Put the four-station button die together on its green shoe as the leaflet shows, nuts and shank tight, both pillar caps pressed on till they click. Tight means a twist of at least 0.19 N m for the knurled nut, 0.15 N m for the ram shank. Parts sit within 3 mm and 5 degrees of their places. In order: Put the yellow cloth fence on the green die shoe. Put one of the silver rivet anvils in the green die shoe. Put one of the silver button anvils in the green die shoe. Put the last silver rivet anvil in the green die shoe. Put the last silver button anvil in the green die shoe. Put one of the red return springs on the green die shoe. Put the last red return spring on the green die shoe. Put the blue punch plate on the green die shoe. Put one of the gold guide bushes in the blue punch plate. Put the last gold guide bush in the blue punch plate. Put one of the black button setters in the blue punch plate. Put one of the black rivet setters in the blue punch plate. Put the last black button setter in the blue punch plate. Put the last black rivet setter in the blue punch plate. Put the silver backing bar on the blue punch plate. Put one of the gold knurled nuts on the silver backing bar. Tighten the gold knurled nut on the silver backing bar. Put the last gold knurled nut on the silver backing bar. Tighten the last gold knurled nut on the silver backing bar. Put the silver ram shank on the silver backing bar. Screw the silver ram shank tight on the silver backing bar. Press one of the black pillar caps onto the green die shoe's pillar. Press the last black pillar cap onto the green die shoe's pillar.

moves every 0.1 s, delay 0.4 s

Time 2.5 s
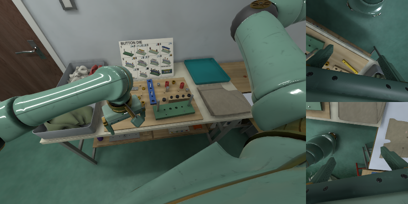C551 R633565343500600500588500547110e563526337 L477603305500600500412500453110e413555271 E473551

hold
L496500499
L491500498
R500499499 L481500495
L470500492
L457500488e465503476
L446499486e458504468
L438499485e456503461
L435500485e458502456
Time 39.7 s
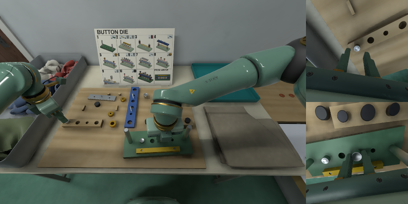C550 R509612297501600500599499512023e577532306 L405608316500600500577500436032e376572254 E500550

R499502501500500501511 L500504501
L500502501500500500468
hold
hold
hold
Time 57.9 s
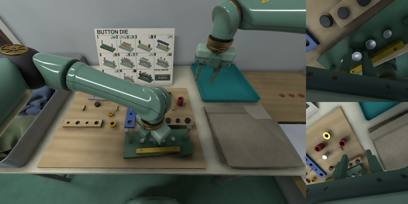C550 R550577343500600500597500475044e601514293 L500611297500600500571500429023e431537305 E500550

L500501500
L501503500
L501504500
L501504500
L501503500
L501502500500500500514
L501501500500500500511
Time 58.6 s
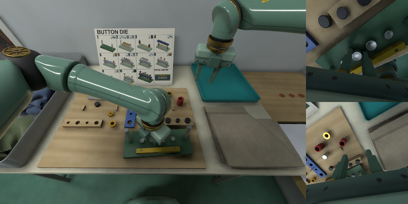C550 R550577343500600500597500475044e601514293 L500612297500600500571500429023e431539305 E500550

hold
hold
hold
R498501500
R494506501 L500499499
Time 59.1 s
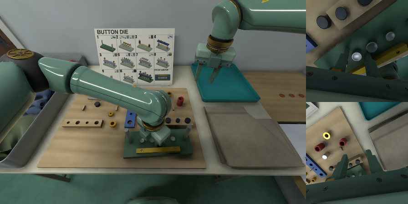C550 R549577343500600500597500475044e601514293 L500614297500600500571500429033e431540305 E500550

R489522502 L499495499
R484537504 L498489500
R479543506500501500500 L498480502
R476540507 L495472505501500500510
R478532507 L487465511
R481524505 L478463518500500500500
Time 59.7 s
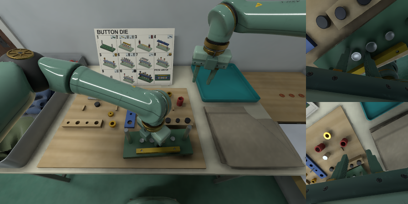C550 R547581344500600500597500475044e599516294 L500613297500600500571500429034e431539305 E500550

R486516504 L468472530
R491509502 L462483539
R496504501 L462493541499501500500
L466498537
L475500527
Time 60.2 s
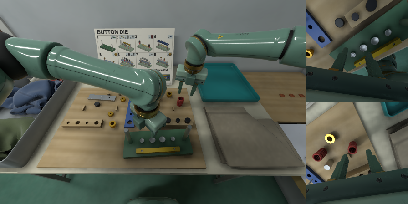C550 R536600347500600499597499474044e589527301 L495598301500600501571500429044e424529304 E500550

L485500517
L493500508
hold
hold
hold
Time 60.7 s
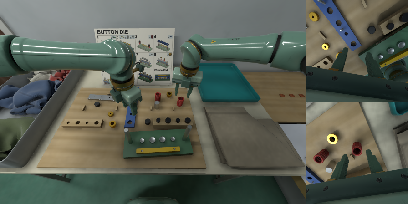C550 R534602347500600500597500474044e588529302 L477594320501600499570499429044e408530298 E500550

hold
R500502499
R500510499
R500518499
R500521500
R500519500
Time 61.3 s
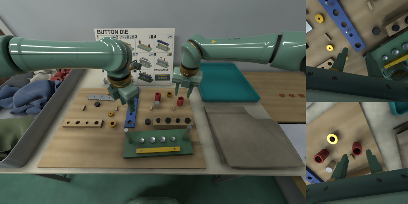C550 R534602347500600500597500474044e588529302 L475594322500600500570499429044e407530298 E500550

R500514499
R500508499
R500504500
R500502500500500500460
R500500500500500500460
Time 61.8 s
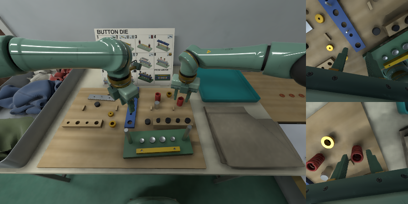C550 R534612347500600499597500474044e587533303 L475594322500600500570500429044e407530298 E500550

R500499499500500500465
hold
hold
R500495499
R499489497
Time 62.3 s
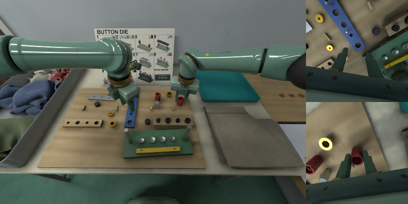C550 R534613347500600499597500474028e586535303 L475594322500600500570500429044e407530298 E500550

R499480490
R498471480
R497461466
R496455452
R494450442
R492450438 L500499499
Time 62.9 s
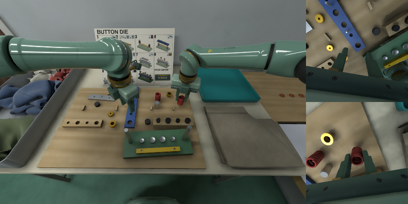C550 R534608345500600500597500474028e588532303 L475594322500600500570499429044e407530298 E500550

R493457438
R496468441
R498482451
R498494464
R498500479
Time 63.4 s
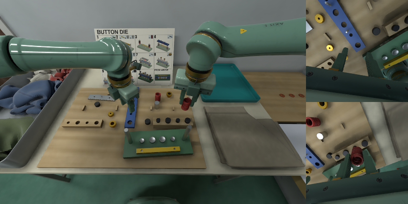C550 R531584318500600501597500474028e598517296 L475594322500600500570499429044e407530298 E500550

R499500490
R500500496
hold
hold
hold
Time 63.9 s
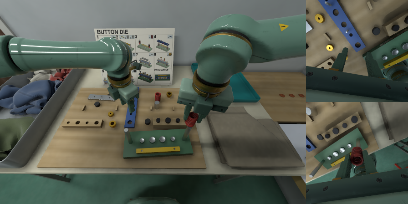C550 R530578299500600500597500474028e601512292 L475594322500600500570499429044e407530298 E500550

R501504500 L505500504
R501509500 L511499511
R501511499 L522498522
R501509499 L531498532
R501510500 L539503540
R501513500 L544508544
